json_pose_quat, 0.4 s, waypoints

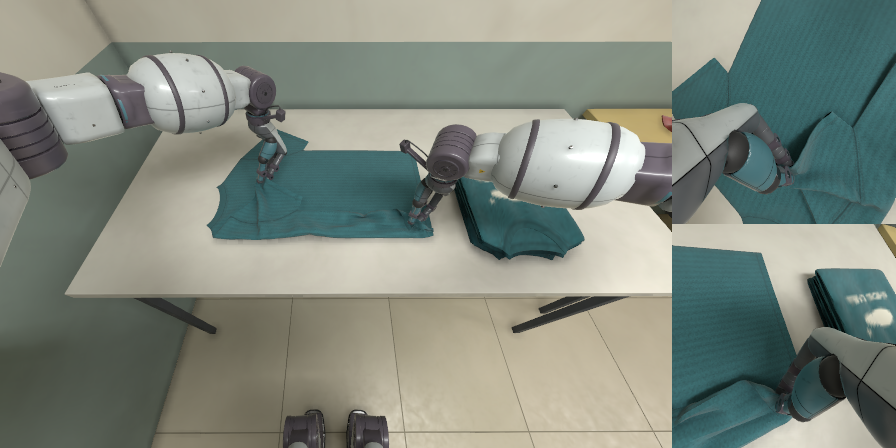R 609 -227 844, -28 31 -91, 61 -68 -42, 0, tips 18 43 154, 26 62 154, 6 65 155. L 741 225 865, -60 36 -71, -61 37 70, 0, tips 21 -47 154, 29 -65 155, 6 -61 155. Base. Head 0 56. Camera 183 0 1438, 56 0 -83, 0 -100 0
{"right": {"position": [0.609, -0.227, 0.844], "rotation": [0.200, -0.912, -0.350, 0.078], "gripper": 0.000, "thumb": [0.018, 0.043, 0.154], "index": [0.026, 0.062, 0.154], "middle": [0.006, 0.065, 0.155]}, "left": {"position": [0.741, 0.225, 0.865], "rotation": [0.186, 0.455, -0.805, -0.331], "gripper": 0.000, "thumb": [0.021, -0.047, 0.154], "index": [0.029, -0.065, 0.155], "middle": [0.006, -0.061, 0.155]}, "base": [0.000, 0.000, 0.000], "head": [0.002, 0.981]}

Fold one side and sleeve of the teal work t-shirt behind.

{"right": {"thumb": [0.025, 0.076, 0.142], "index": [0.029, 0.044, 0.147], "middle": [0.007, 0.056, 0.150]}, "left": {"thumb": [0.024, -0.078, 0.142], "index": [0.029, -0.044, 0.147], "middle": [0.007, -0.052, 0.151]}, "head": [0.004, 0.979]}
